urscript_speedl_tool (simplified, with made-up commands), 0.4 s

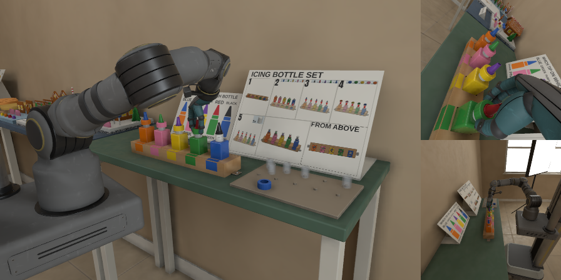R -46 217 875, 0 100 -1, -43 1 90, 26, tips 12 20 104, 20 58 105, 5 58 104. Base. Camera 329, -1 28 96, 100 4 0

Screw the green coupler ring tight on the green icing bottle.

speedl(in_tool([-0.001, -0.001, -0.003, 0.01, -0.01, 1.92]), a=5)
rq_move(220)
set_thumb([0.000, 0.000, 0.000])
set_index([0.000, -0.002, -0.001])
set_middle([0.000, 0.000, 0.000])
set_base([0.000, 0.000, 0.000])
